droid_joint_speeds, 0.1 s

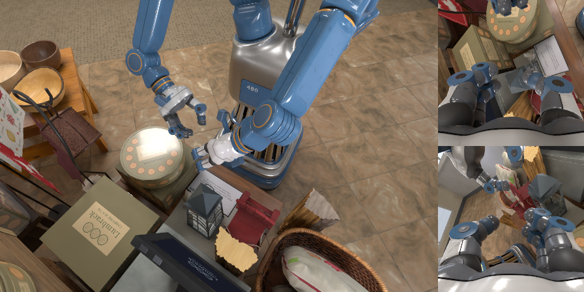R joints -9 46 -30 102 80 65 -11, 536 -82 366, 26 85 -45, 60 -51 -62, 34, tips 0 -29 116, 15 28 117, -15 28 118. L joints -19 51 -23 80 43 47 -58, 604 15 371, 19 -55 -81, -79 41 -46, 34, tips 0 29 116, 15 -28 117, -15 -28 117. Torso joints 30. Camera 863 170 915, -47 -24 -85, -48 87 2

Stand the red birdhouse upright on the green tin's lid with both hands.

[-0.40, 0.15, 0.00, -0.42, -0.37, -0.30, 0.18, 0.70, 0.000, 0.000, 0.000, 0.000, 0.000, 0.000, 0.000, 0.000, 0.000, 0.39, -0.10, -0.02, 0.00, 0.07, 0.25, 0.08, 0.70, 0.000, 0.000, 0.000, 0.000, 0.000, 0.000, 0.000, 0.000, 0.000, -0.001]
